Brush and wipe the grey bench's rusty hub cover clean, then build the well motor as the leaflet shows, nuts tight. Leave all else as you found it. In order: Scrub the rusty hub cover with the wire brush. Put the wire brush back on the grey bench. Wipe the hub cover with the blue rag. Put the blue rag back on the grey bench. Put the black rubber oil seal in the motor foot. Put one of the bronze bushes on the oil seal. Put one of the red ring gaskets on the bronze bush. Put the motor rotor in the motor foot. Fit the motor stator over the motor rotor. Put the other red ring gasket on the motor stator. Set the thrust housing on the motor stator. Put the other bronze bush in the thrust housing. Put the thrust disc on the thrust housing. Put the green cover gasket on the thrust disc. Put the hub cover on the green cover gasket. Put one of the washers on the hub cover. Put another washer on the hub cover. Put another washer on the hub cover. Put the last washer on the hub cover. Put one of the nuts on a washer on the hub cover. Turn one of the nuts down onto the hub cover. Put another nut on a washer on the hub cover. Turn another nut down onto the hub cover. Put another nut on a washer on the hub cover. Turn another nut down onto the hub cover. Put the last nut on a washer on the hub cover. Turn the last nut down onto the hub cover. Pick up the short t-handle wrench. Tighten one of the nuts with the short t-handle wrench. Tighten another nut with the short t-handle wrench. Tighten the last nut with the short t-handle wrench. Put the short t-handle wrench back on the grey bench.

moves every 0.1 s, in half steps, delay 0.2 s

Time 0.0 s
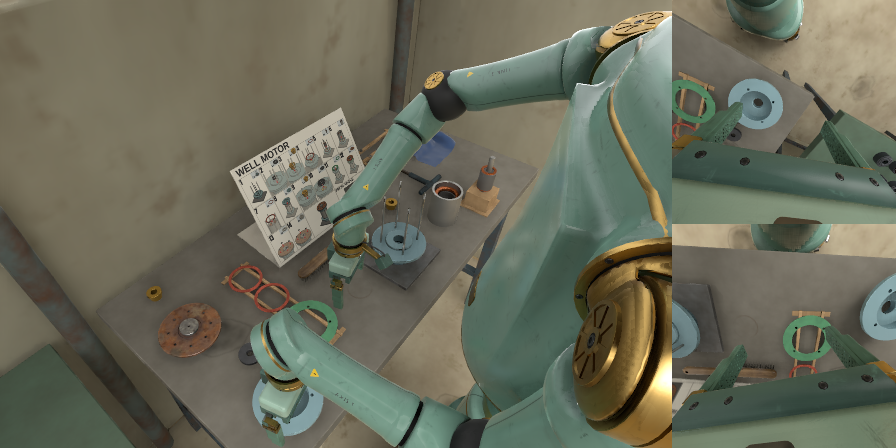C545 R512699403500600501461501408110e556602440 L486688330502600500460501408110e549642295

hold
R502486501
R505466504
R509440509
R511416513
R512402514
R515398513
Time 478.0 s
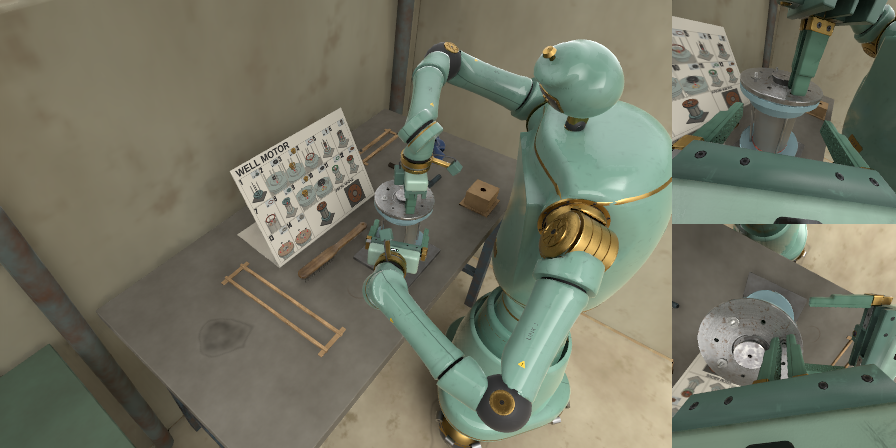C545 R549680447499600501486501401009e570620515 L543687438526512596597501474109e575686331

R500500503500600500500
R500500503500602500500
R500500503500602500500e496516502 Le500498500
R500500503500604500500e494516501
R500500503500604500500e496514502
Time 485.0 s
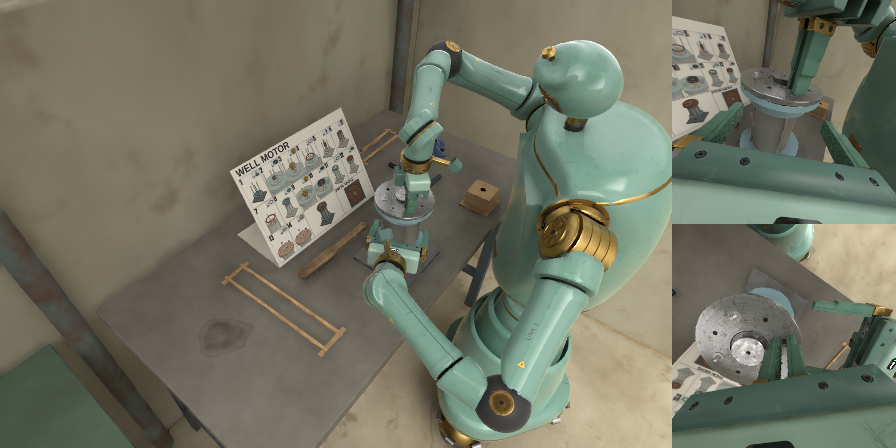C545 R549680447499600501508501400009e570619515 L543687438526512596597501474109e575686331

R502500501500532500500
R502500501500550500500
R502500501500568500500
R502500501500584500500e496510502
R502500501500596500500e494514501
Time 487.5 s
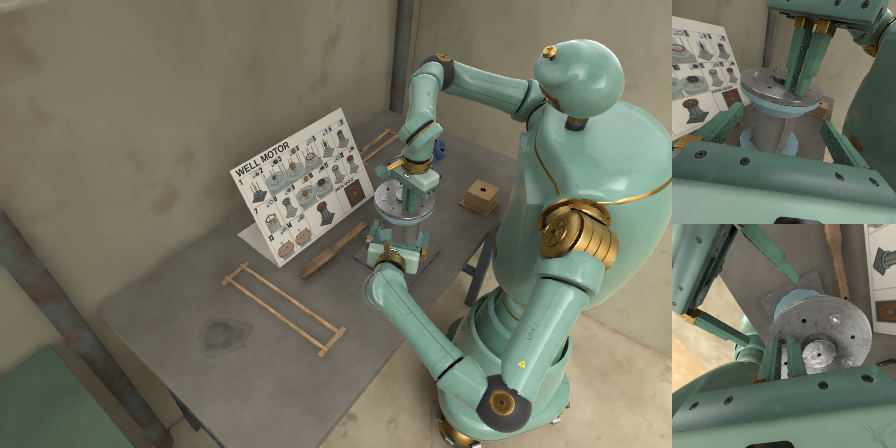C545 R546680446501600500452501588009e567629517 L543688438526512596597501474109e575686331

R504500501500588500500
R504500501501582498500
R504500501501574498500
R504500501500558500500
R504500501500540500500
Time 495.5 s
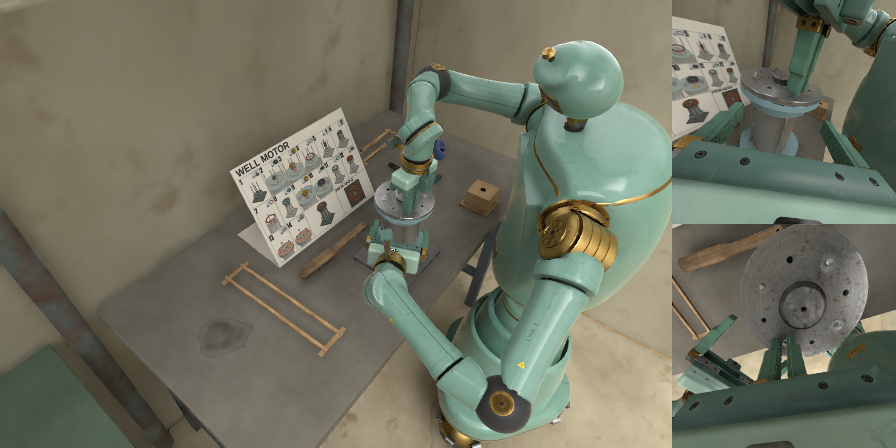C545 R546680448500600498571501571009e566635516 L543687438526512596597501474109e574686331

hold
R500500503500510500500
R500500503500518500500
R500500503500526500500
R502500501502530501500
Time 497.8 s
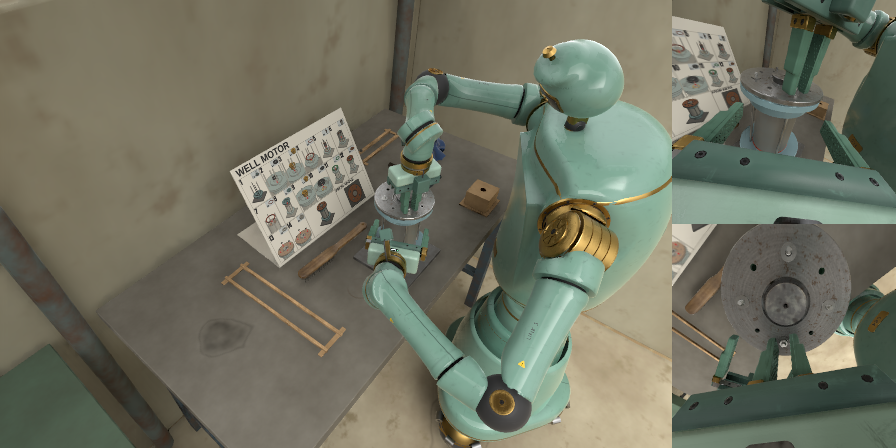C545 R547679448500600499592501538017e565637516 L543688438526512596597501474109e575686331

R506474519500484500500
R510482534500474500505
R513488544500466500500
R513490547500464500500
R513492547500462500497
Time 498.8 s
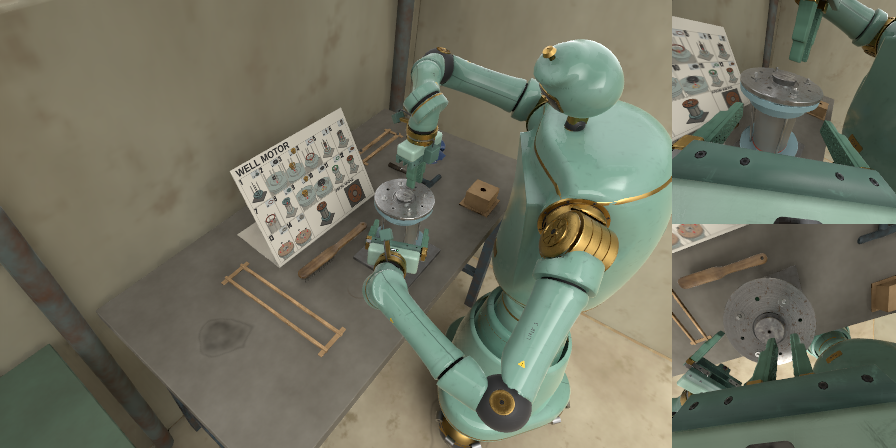C545 R551672465500600499564501577019e572629534 L543688438526512596597501474109e575686331

R515500561501464498500
R517508575501466498500
R518516590500466500500
R519522600500466500500
R521524604502466501500
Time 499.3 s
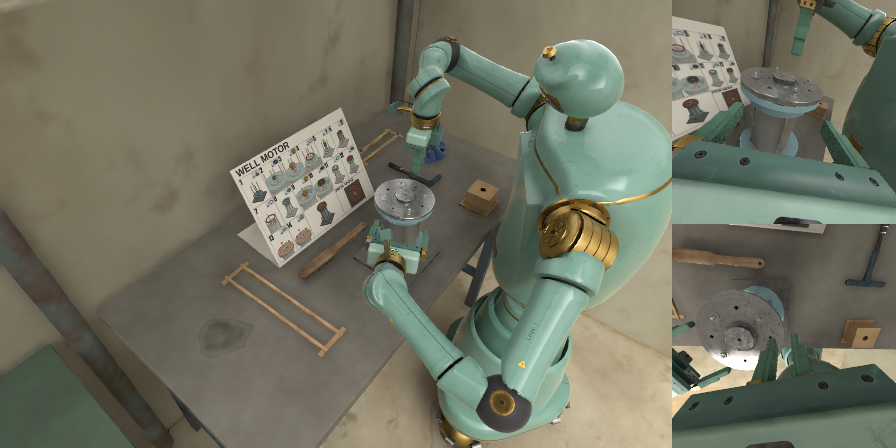C545 R555672481501600499535501594019e581629550 L543688438526512596597501474109e575686331

R521524604503468500500
R520524601501468498500
R520522601501468498500
R519524603500466500500
R520526601502466501500
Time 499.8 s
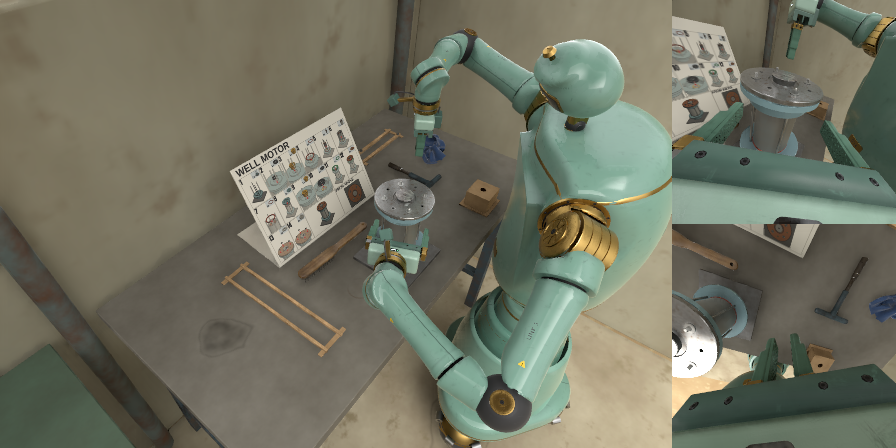C545 R560678507501600499506501600019e601633570 L543687438526512596597501474109e575686331

R522526603502466501500
R520524601503468500500
R519524603501468498500
R518524605501468498500
R519524603502466501500
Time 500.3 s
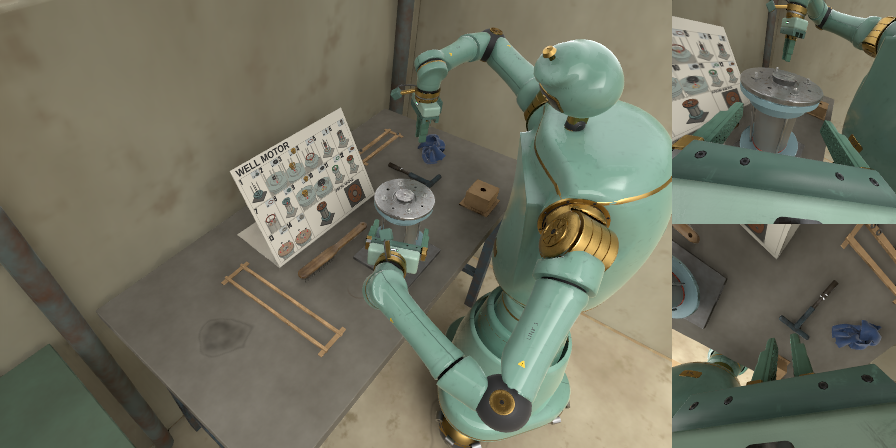C545 R565685533501600499476501597019e624638580 L543687438526512596597501474109e575686331

R518522605502466501500
R519522603503468500500
R519522603503468500500
R520524601503468500500
R519526600500466500500
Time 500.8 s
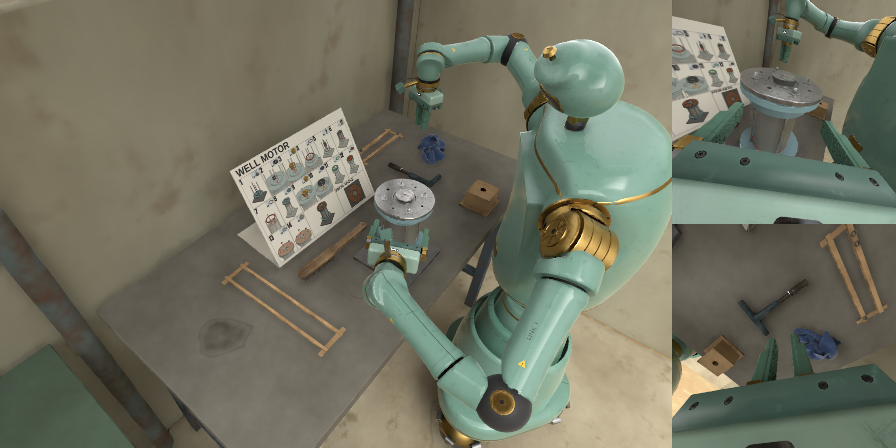C545 R570692559501600499448501585019e641643583 L543687438526512596597501474109e575686331

R509530596500466500500
R500538592503466500500
R487550582503464500500
R475558576502462501500
R468562571502462501500
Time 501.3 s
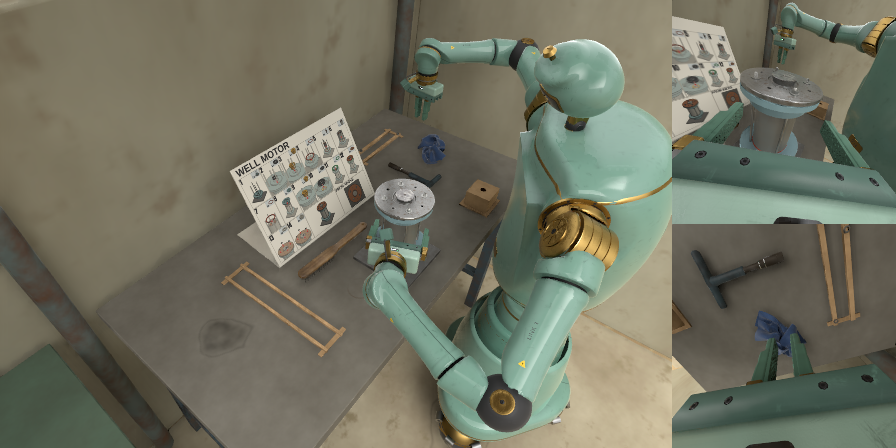C545 R573700584502600500424501565019e646646583 L543687438525512596597501474109e575686331

R467562570502462501500
R468562568502462501500e440502498
R466562564502466501500
R467558552502476501500
R471556536502486501500
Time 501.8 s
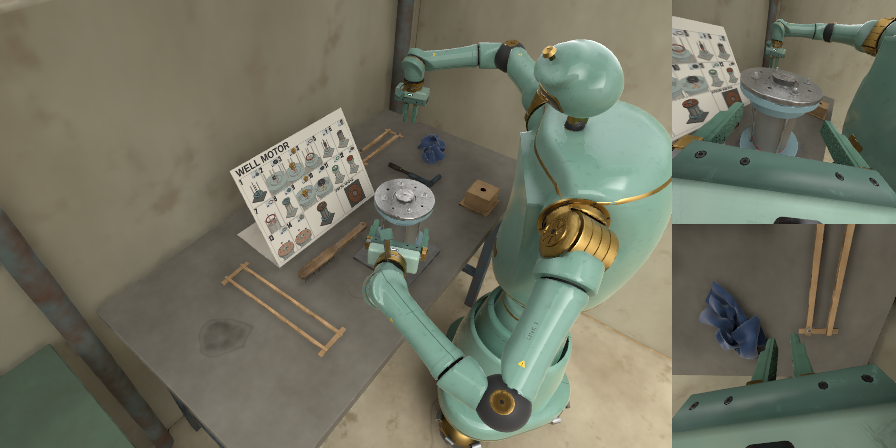C545 R566717602502600500407502536019e632647583 L543688438525512596597501474109e575686331

R479546522
R486538512
R491526506502500501500
R494518501
R497510500
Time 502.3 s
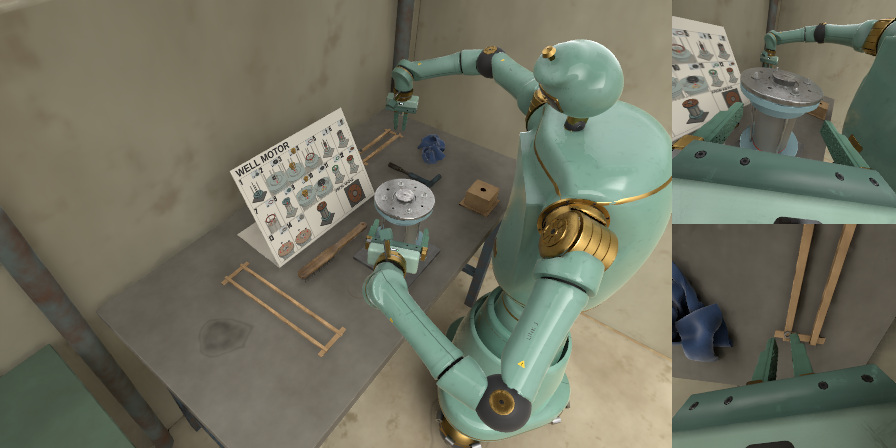C545 R561729609502600500404502527019e622652581 L543687438525512596597501474109e575686331

hold
hold
hold
hold
R498504499
R497508498
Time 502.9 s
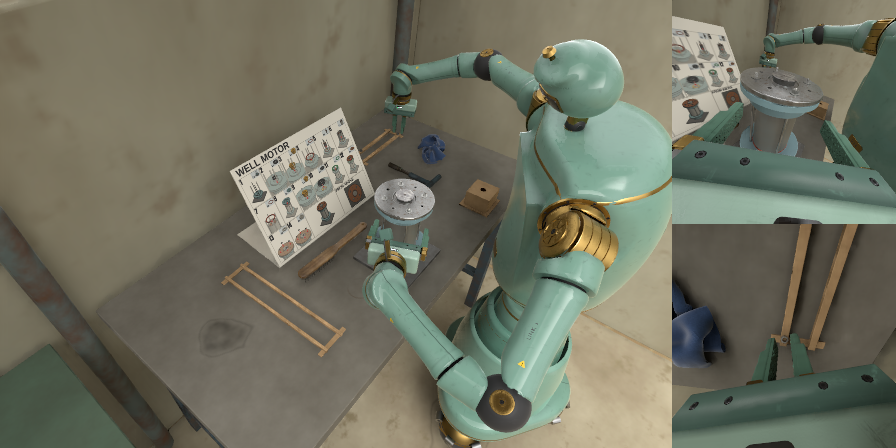C545 R561731609502600501404501527019e622653580 L543687438526512596597501474109e575686331

R497510498
R500508500
R502508501
hold
R501502498
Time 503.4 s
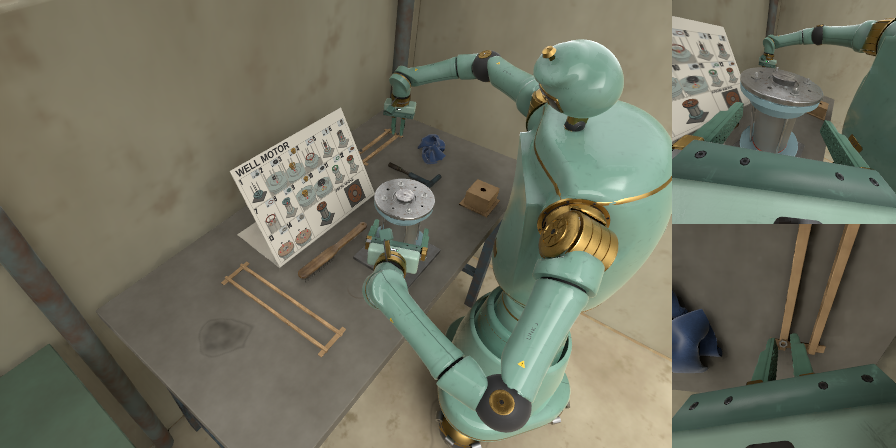C545 R560734609501600501404501527019e621654580 L543687438526512596597501474109e575686331

hold
R500500500500500500496
hold
R500500500500500500496
hold
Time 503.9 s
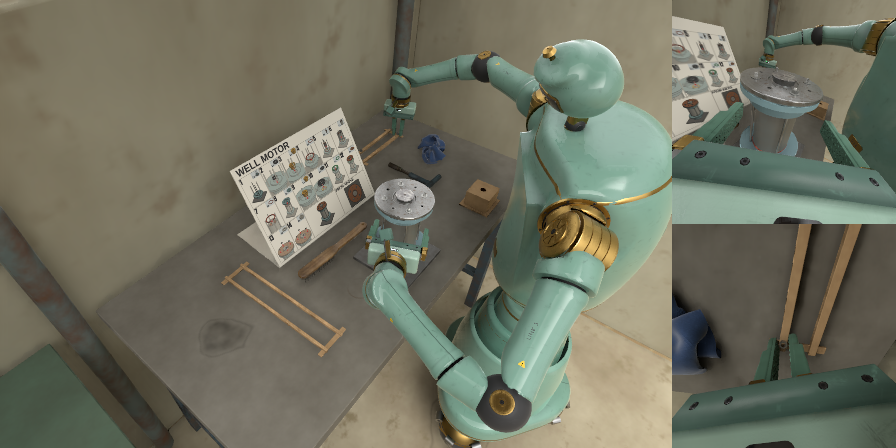C545 R560734609502600500404501527015e620654580 L543687438526512596597501474109e575686331

R503500500500500500497
hold
hold
hold
R500500500500500500497
R500500500500500500505
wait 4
R500496500
R500492500
R502486501
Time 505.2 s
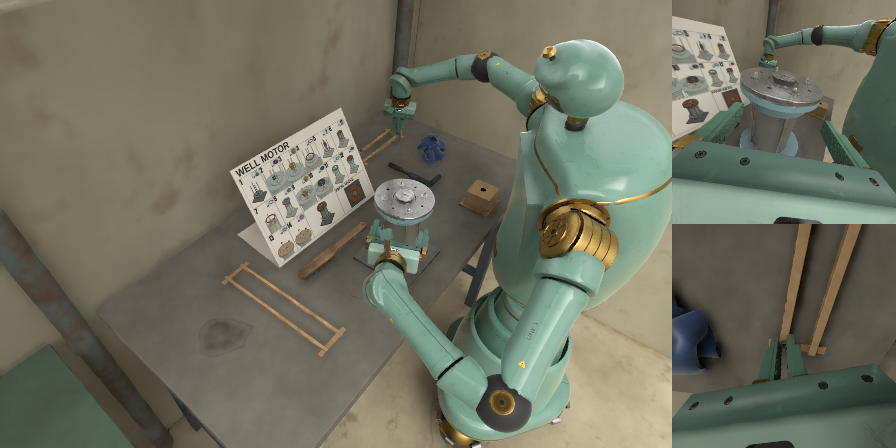C545 R560734609502600500404501527009e621654580 L543687438526512596597501474109e575686331

R503480500500498500500
R506474499500496500500
R508468496500492500500
R514458488500486500500
R521448478500478500500
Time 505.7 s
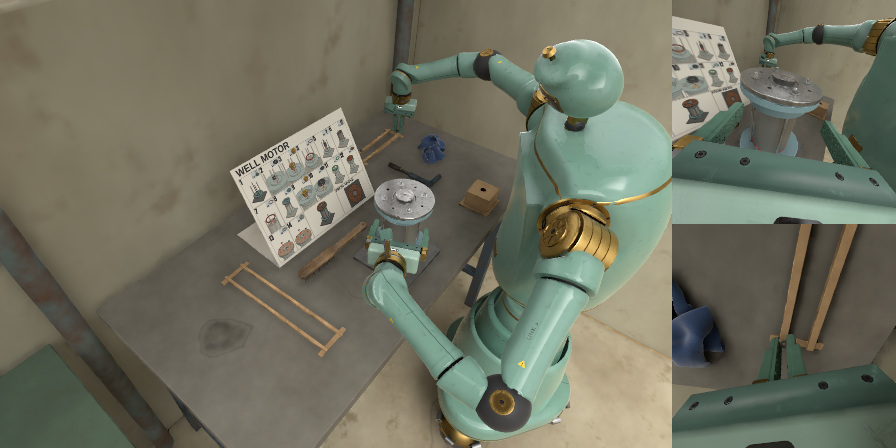C545 R561729609501600501403501525009e623651581 L543687438526512596597501474109e575686331

R525446466500470500500
R527448456498466499500
R528450451498464499500
R529450450498462499500
R529448450498462499500
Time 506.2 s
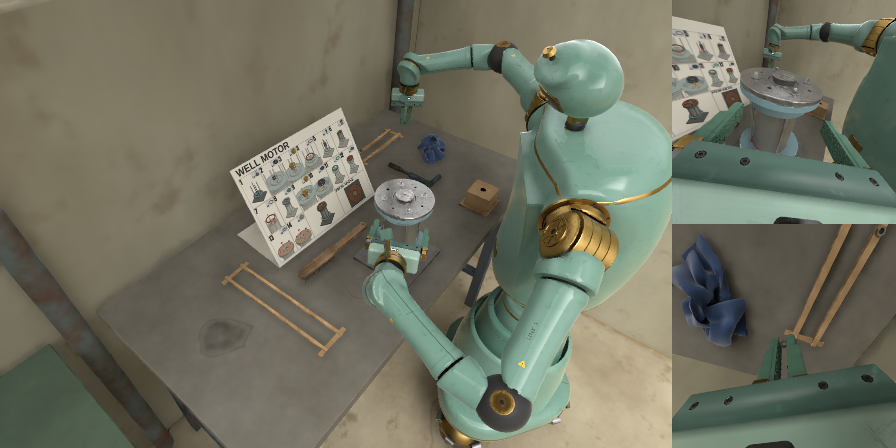C545 R567716601501600501400501502009e636647583 L543687438526512596597501474109e575686331

R529448450498462499500
R528448448498464499500
R526448447500462497500
R520452443500462497500
R508456434498464499500
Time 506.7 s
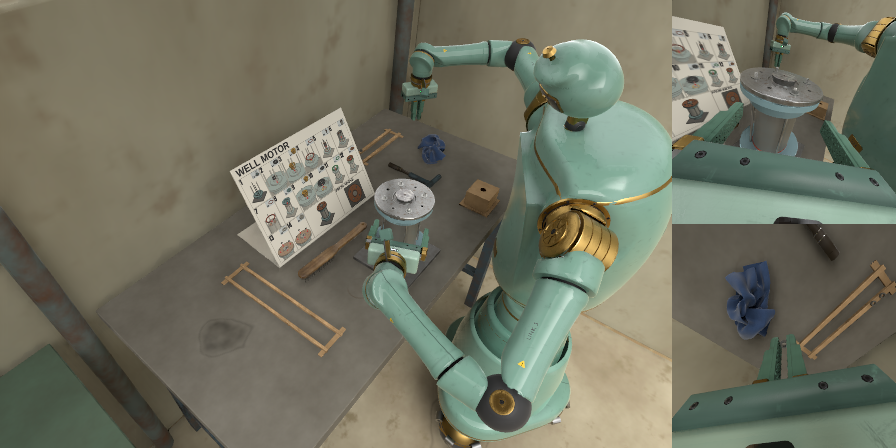C545 R574703588500600502405501469009e647646583 L543687438526512596597501474109e575686331

R494462419498468499500
R480466409498468499500
R473468401498468499500
R473468401498468499500e448468500
R475468402500468500500
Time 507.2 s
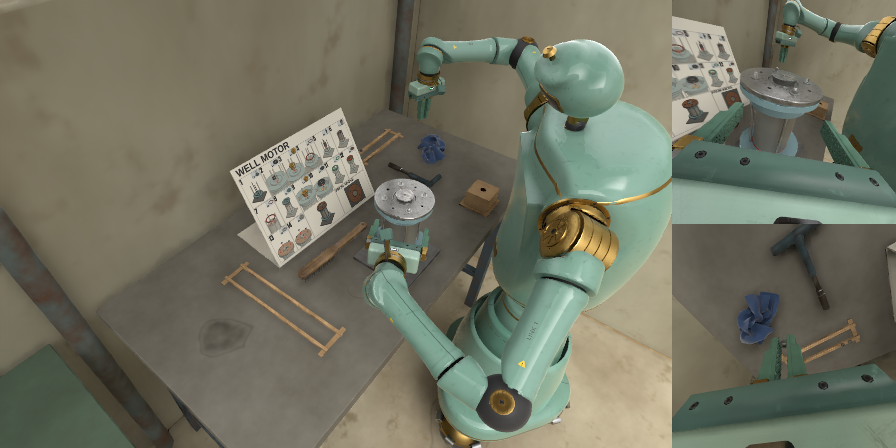C545 R574693569500600502419501441009e642644583 L543687438526512596597501474109e575686331

R475468402499468502500
R473470401497470500500
R472470403498470499500
R473468401498468499500e426462476
R476466401497468500500
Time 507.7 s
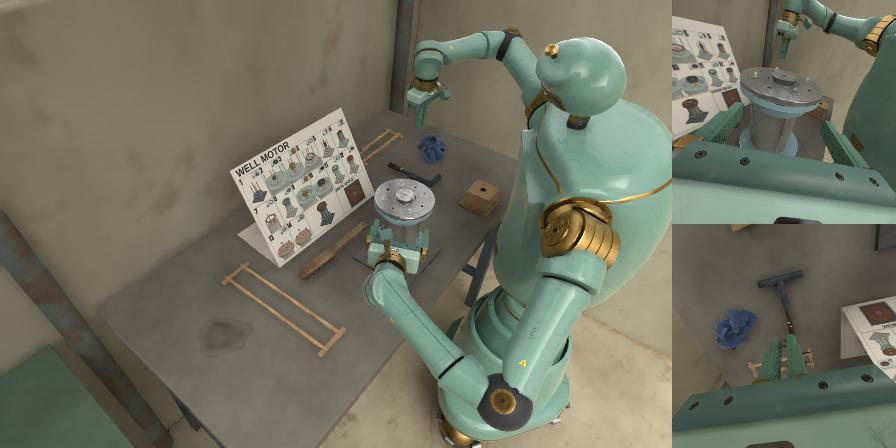C545 R567685544500600502439502421009e626635581 L543688438526512596597501474109e575685331

R475466402497470500500
R473468401498470499500
R473470401498468499500
R473470401497468500500
R472472403499468502500
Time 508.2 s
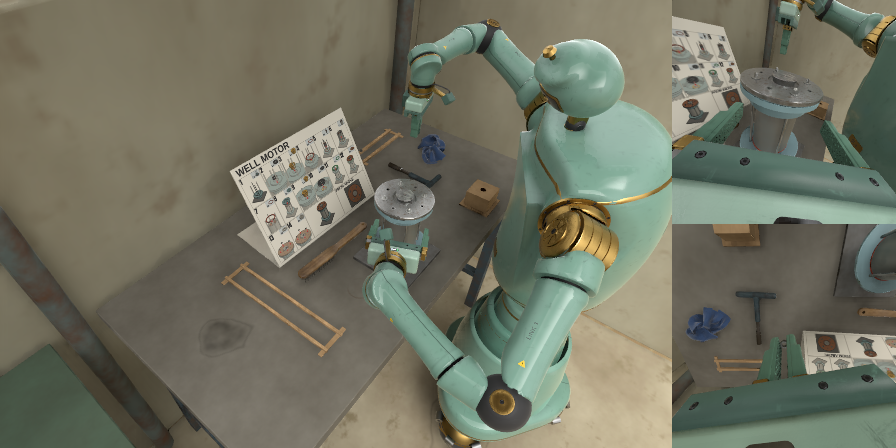C545 R560676519500600502463502407009e606626571 L543687438526512596597501474109e575686331

R472474406499468502500
R476484411498466499500
R478494417498466499500
R480504426499464502500
R480508429499462502500
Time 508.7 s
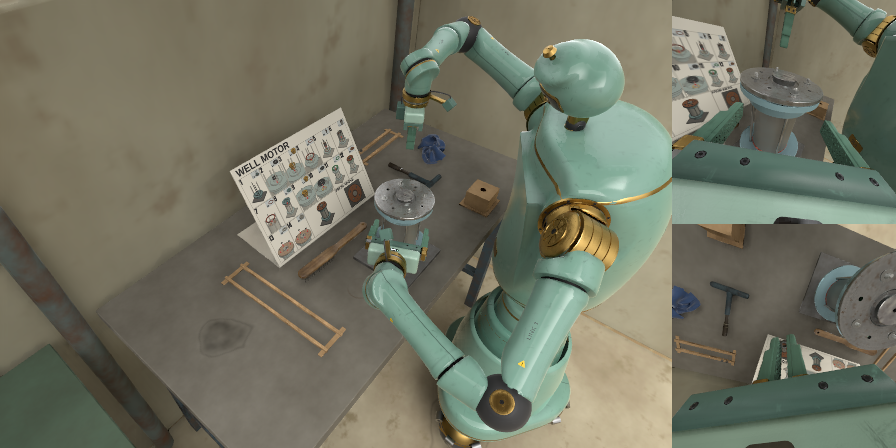C545 R554671496500600502492502400009e589620555 L543688438526512596597501474109e575686331

R482510430497464500500
R482510433497466500500
R485512442499474502500
R487514456499484502500
R493516472
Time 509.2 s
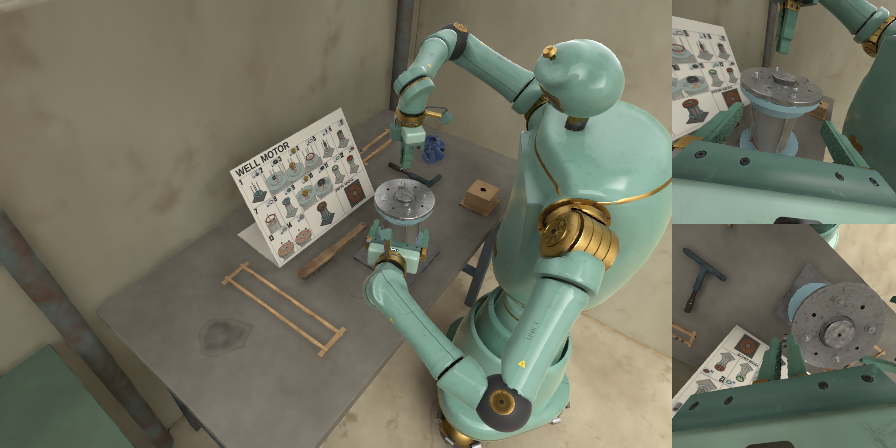C545 R548673478500600501524501403009e578620541 L543688438526512596597501474109e575686331

R496516485500498500500
R500514493
R501510498
R502506501
R502504501
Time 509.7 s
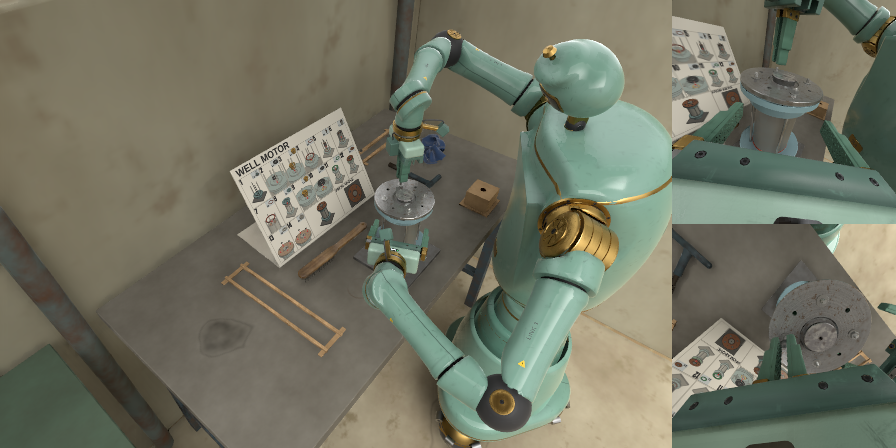C545 R547677473499600501528501404009e576622538 L543688438526512596597501474109e575686331

hold
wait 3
R501500498
hold
R501502498
hold
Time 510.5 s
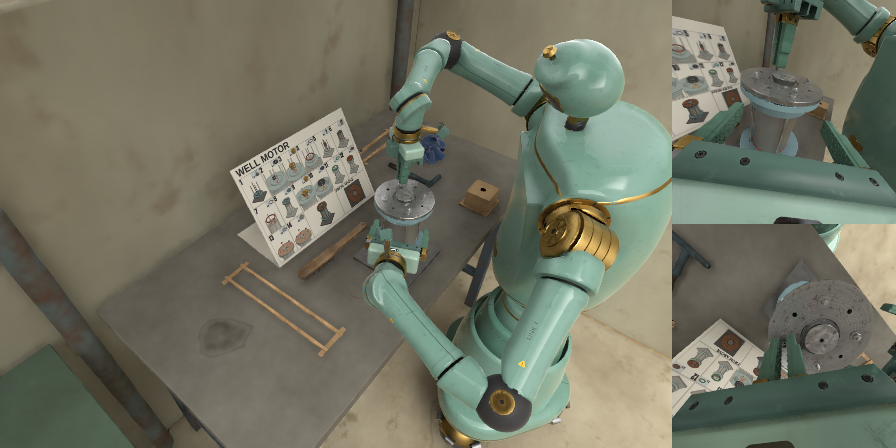C545 R547678473499600501528501404009e576623538 L543688438526512596597501474109e575686331

R500502500
R500504500
hold
R502504501
hold
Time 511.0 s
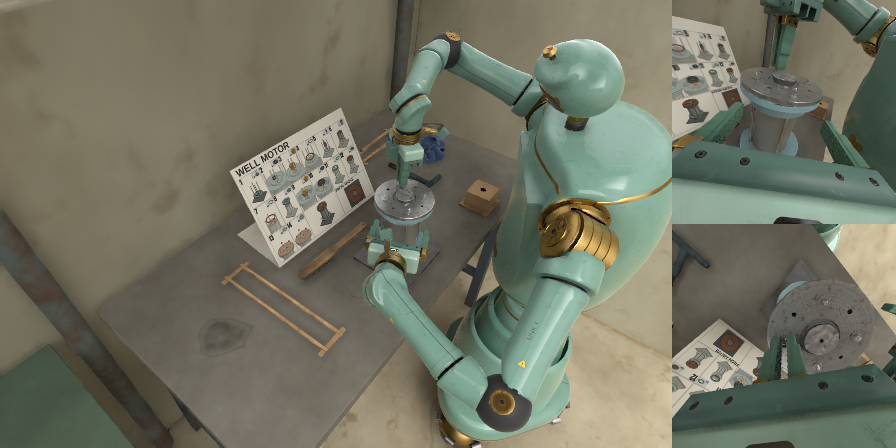C545 R547679472499600501528501404009e575623538 L543688438526512596597501474109e575686331

hold
R501502498
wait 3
R500502500500512500500
R500502500500524500500
R502502501500538500500
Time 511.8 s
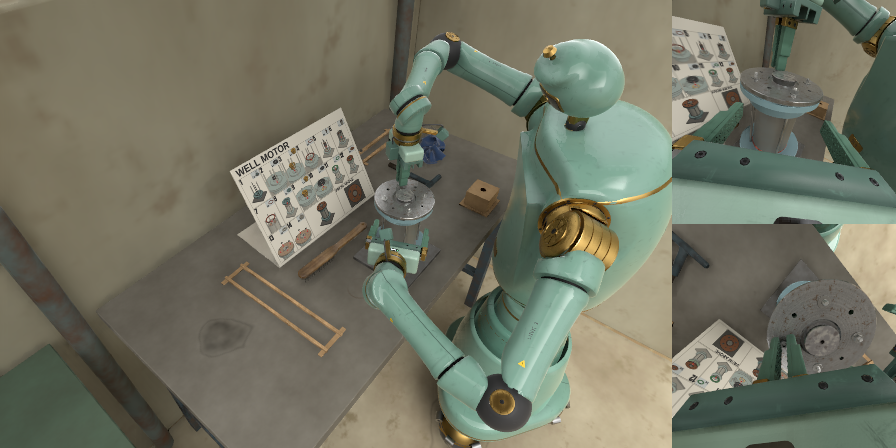C545 R547679473499600501527501404009e575623538 L543688438526512596597501474109e575686331

R502502501500550500500
R503502500500566500500
R501502498500578500500
R500502500500588500500
R500502500500592500500e494520501
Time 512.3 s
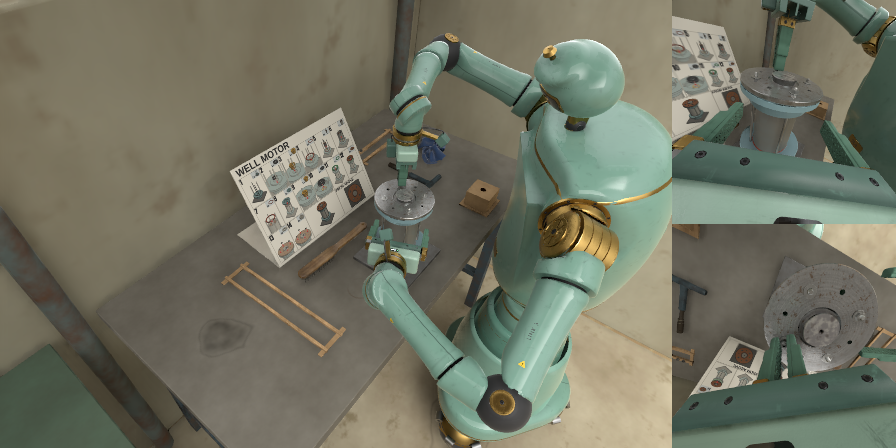C545 R547679472499600501484501401009e575625538 L543688438526512596597501474109e575686331

R502502501500594500500e495522504
R502502501500594500500e494520501
R502502501500592500500
R502502501500594500500
R502502501500594500500
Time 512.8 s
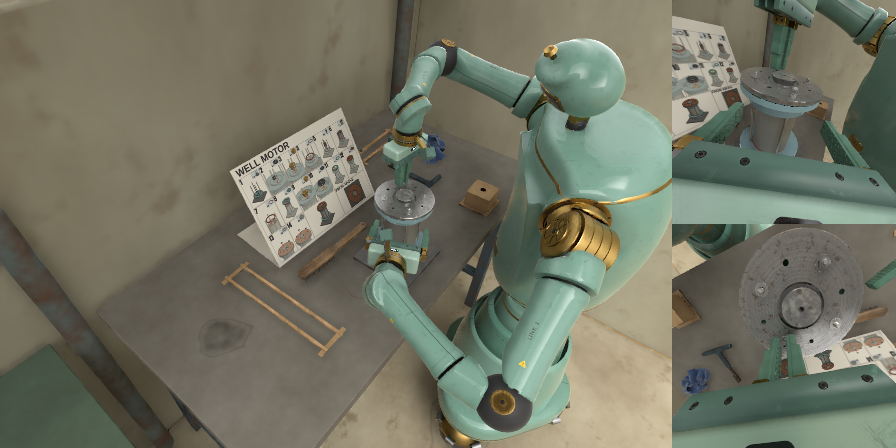C545 R546679470500600501417501445009e574629538 L543688438526512596597501474109e575686331

R502502501501594498500
R502502501501594498500
R502502501500592500500
R502502501500594500500e496524499
R502502501501594498500e494526498
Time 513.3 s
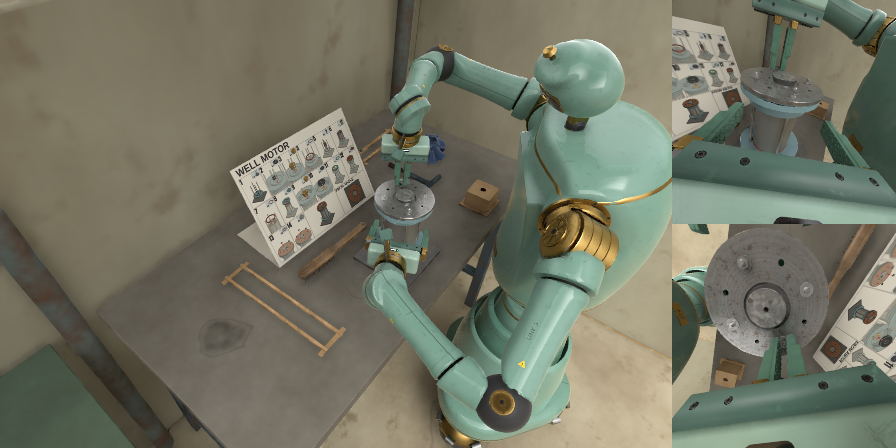C545 R545679470501600501403501525009e573633538 L543688438526512596597501474109e575686331

R502502501501594498500e494524498
R503502502500592500500e496522499
R503502502500592500500e497522500
R503502502500592500500e497524498
R503502502501594498500
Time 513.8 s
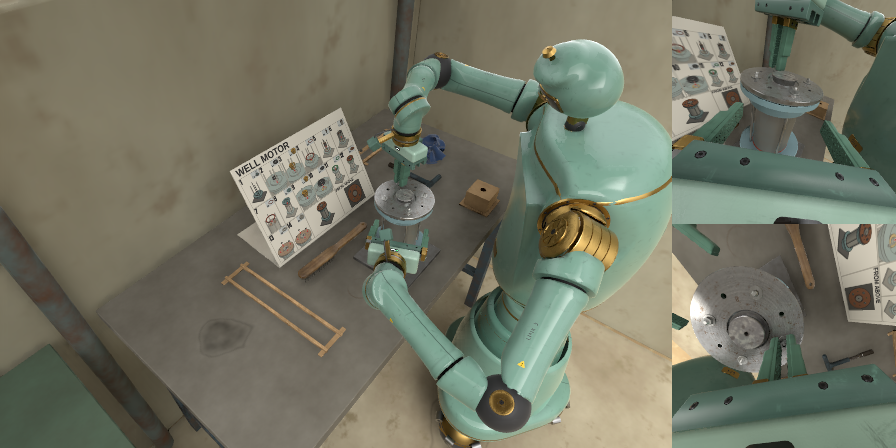C545 R543679471501600500453501589009e572638538 L542687438526512596597501474109e575686331

R503502502501594498500
R503502502500594500500
R503502502500594500500
R503502502500592500500
R504502501500592500500
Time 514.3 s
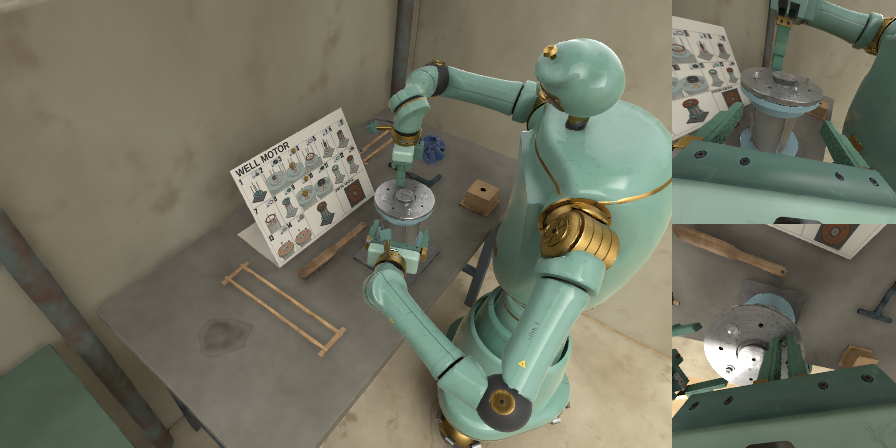C545 R543679473500600499535501594009e571644537 L543688438526512596597501474109e575686331

R503502500500592500500e497514498
R503502500501594498500e498504499
R503502500500594497500e500500500
R502502501500592500500e502502501
R502502501500590500500e500500503
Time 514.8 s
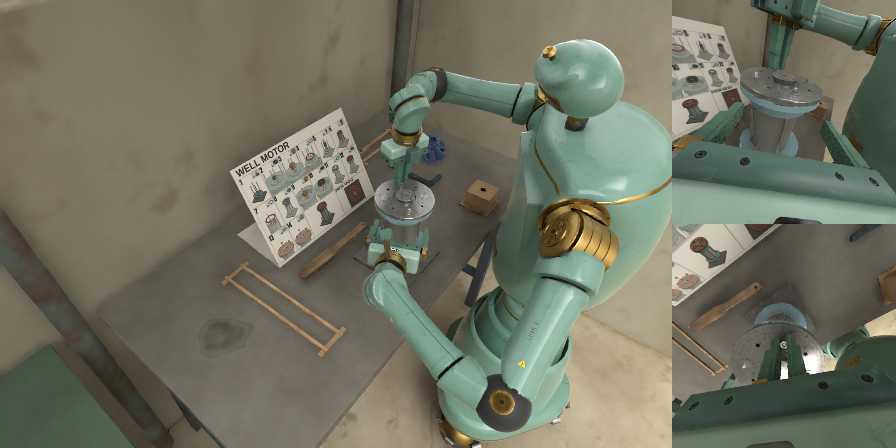C545 R544680474500600499593501537009e571646537 L543687438526512596597501474109e575686331

R502502501500584500500e499502502
R502502501500574500500e498508499
R502502501500560500500
R502502501500546500500
R502502501500532500500
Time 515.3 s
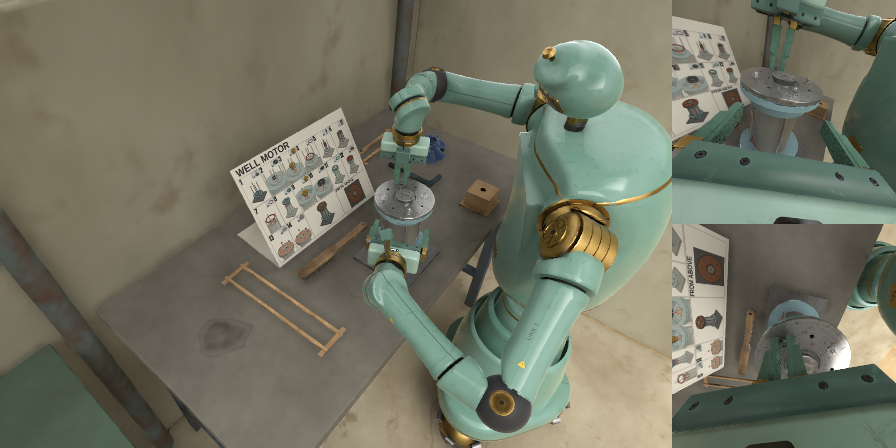C545 R546680474499600499594501465009e570647537 L543687438525512596597501474109e575686331

R502502501500518500500
hold
hold
hold
R502500501501500498514
